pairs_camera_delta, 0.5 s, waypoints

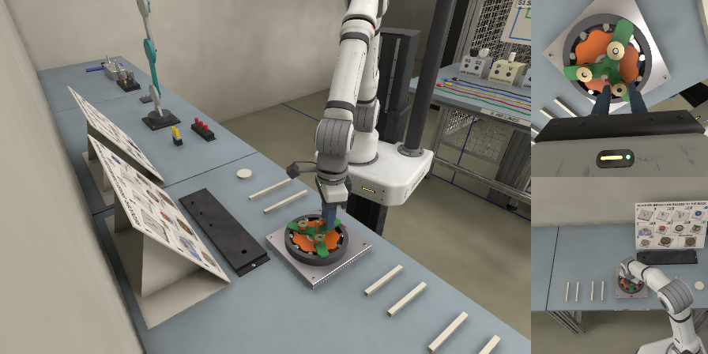R 153 102 798, 5 83 56, -9 -55 83, 29. Camera 619, -4 -82 -56

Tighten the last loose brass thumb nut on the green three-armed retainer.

position x=+0 y=+1 z=+0 rotation rx=-1.9 ry=-38.6 rz=-26.1
